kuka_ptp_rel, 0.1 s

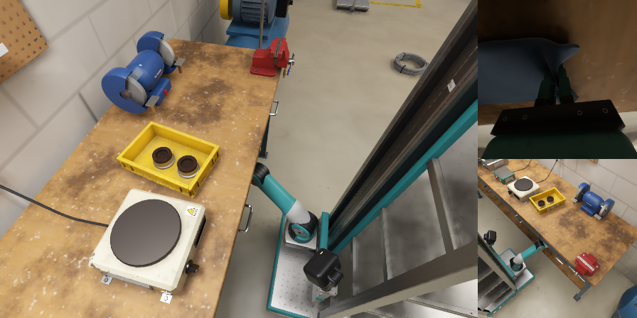R joints 21 50 68 0 62 -17, 776 -305 324, 0 0 -100, -5 -100 0, 9. Torso joints 30. Camera 416 463 1644, 16 -58 -80, -97 -25 -1

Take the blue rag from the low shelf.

PTP_REL {A1 1.24, A2 -2.17, A3 2.44, A4 -0.01, A5 -0.27, A6 -1.24}
GRIP(5.0)
